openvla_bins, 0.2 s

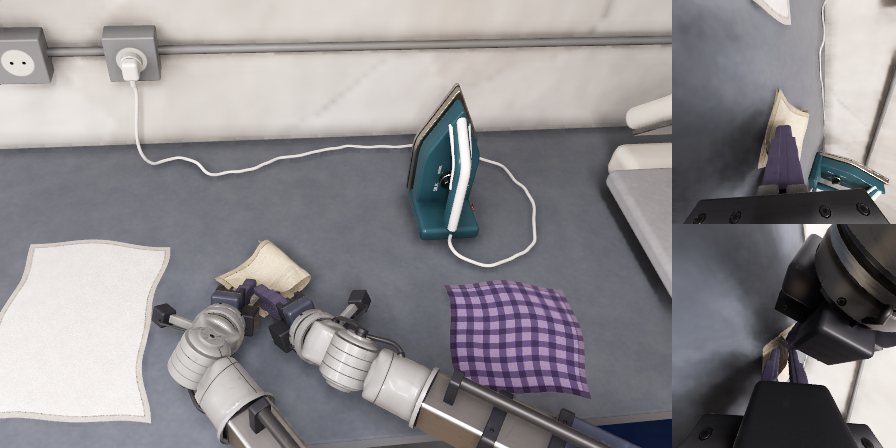R -109 112 1040, -53 -24 81, -27 -86 -43, 13. L -135 99 1063, 14 -28 95, 8 -95 -29, 0. Camera 1706, 6 -69 -73

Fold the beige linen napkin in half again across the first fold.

132 129 124 132 127 129 39 128 129 128 128 128 128 0
